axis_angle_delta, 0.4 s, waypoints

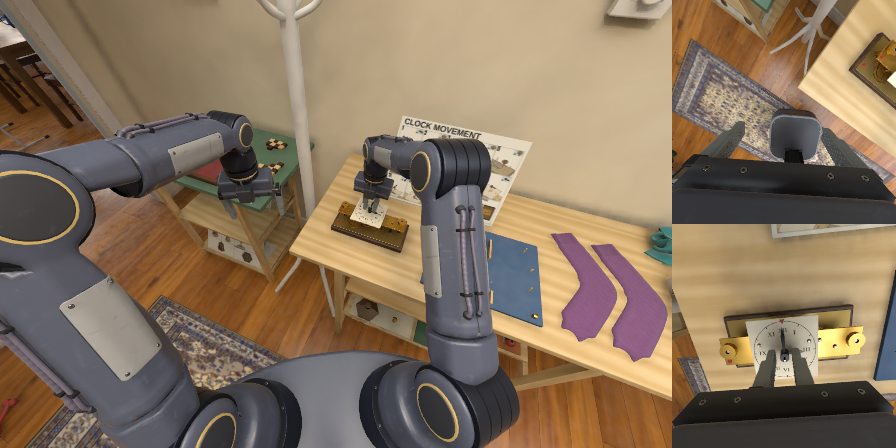R 603 -185 111, -1 0 -100, -49 -87 0, 22. L 496 142 250, 0 0 -100, 0 -100 0, 110. Base. Camera 50 -9 736, 62 -7 -78, -11 -99 0

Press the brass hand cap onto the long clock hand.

right position: -0.1 -0.2 1.6; rotation: 0.32 -0.94 -0.10 0.1
left position: 0.0 0.0 0.0; rotation: -0.59 -0.80 0.02 0.1
base: 0.0 0.0 0.0
